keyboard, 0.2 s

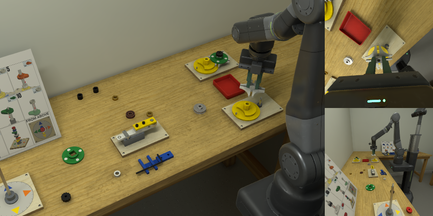R 298 945 1094, -1 100 0, 96 1 -27, 17. Camera 1061, 0 69 72, 100 0 0

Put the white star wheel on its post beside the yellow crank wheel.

> d27 f17 w3 x17
